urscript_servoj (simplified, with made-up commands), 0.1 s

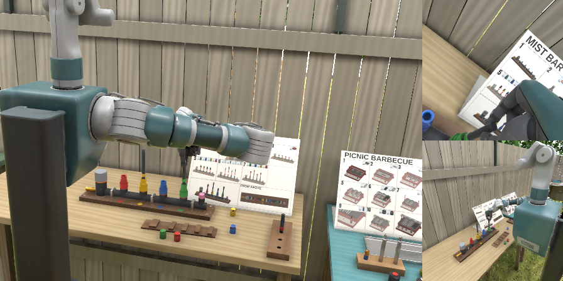R joints 64 60 -75 120 41 -71 64, 528 -176 192, 3 0 -100, 100 0 3, 1, tips 15 34 124, 16 55 125, 7 45 63, -11 43 56, -22 42 51. Torso joints 817. Base. Camera -869 -568 745, 93 20 -30, 22 -97 5
servoj([1.1196, 1.0480, -1.3058, 2.0966, 0.7100, -1.2333, 1.1245])
rq_move(252)
set_thumb([0.015, 0.034, 0.124])
set_index([0.016, 0.055, 0.125])
set_middle([0.007, 0.045, 0.063])
set_ring([-0.011, 0.043, 0.056])
set_little([-0.022, 0.042, 0.051])
set_torso([0.817])
set_base([0.000, 0.000, 0.0000])

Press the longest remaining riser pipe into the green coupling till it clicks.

servoj([1.1100, 1.0465, -1.3091, 2.0928, 0.6977, -1.2250, 1.1286])
rq_move(255)
set_thumb([0.016, 0.047, 0.120])
set_index([0.019, 0.042, 0.120])
set_middle([0.007, 0.045, 0.062])
set_ring([-0.011, 0.043, 0.055])
set_little([-0.021, 0.042, 0.051])
